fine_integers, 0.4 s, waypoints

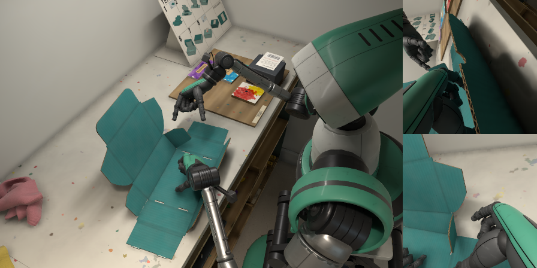R 506 -188 90, -15 78 -61, 95 -5 -31, 63, tips 15 -6 125, 15 100 125, 6 44 74, -10 40 66, -21 39 59. L 457 9 14, 53 -3 -85, 1 100 -3, 45, tips 8 -7 123, 15 -90 124, 6 -44 74, -9 -40 66, -21 -39 60. Base. Camera 230 690 906, 18 -69 -70, -96 -28 2
50617,-18763,8999,-17644,-14418,-5292,6286,1513,-598,12483,1500,9977,12525,578,4400,7442,-979,3978,6633,-2141,3926,5925,45721,916,1353,-11,25816,-483,4468,842,-705,12281,1502,-8979,12363,624,-4366,7433,-949,-4005,6572,-2121,-3889,5965,0,0,0

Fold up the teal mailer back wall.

51022,-17355,7701,-17771,-13801,-5379,6597,1512,-898,12383,1500,10276,12425,578,4400,7450,-981,3980,6644,-2098,3935,5886,45984,913,-465,75,26107,-185,4374,1636,-1103,12382,2083,-9566,12391,626,-4367,7444,-953,-4012,6580,-2098,-3965,5972,8,0,0
